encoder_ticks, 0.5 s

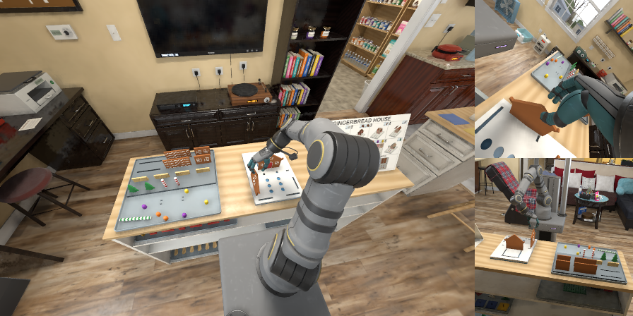R joints 37 20 20 107 30 74 -120, 397 -13 1006, -8 4 -100, -1 100 4, 29, tips 13 19 104, 20 60 105, 5 60 105. Torso joints 585. Base. Camera 16 145 1554, 64 -11 -76, -17 -98 0
2465,2273,2278,3269,2394,2886,687,29,13,19,104,20,60,105,5,60,105,585,0,0,2048

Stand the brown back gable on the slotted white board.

2461,2278,2281,3280,2397,2869,683,29,13,18,104,20,60,105,5,60,105,585,0,0,2048
